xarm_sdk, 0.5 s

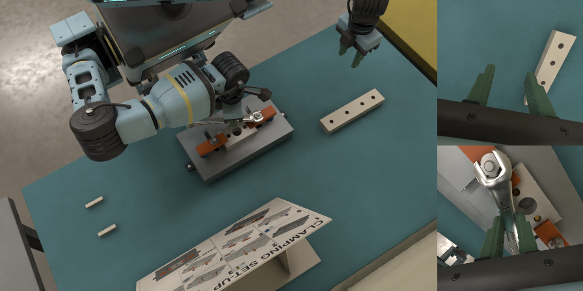R 390 10 86, 1 0 -100, 89 -45 0, 18. L 420 370 132, 0 0 -100, 100 2 0, 42. Base. Camera 850 -239 1002, -40 17 -90, 51 86 -6
right.set_servo_cartesian([389.6, 10.4, 85.8, 179.7, -0.3, 63.2])
right.set_gripper_position(139)
left.set_servo_cartesian([419.7, 369.9, 131.7, 179.8, -0.1, 91.4])
left.set_gripper_position(328)
base.move(0.0, 0.0, 0.0)

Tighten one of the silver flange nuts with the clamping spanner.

right.set_servo_cartesian([354.7, 45.3, 85.8, 179.7, -0.2, 22.7])
right.set_gripper_position(64)
left.set_servo_cartesian([419.5, 370.6, 131.7, 179.8, -0.1, 91.4])
base.move(0.0, 0.1, 0.0)
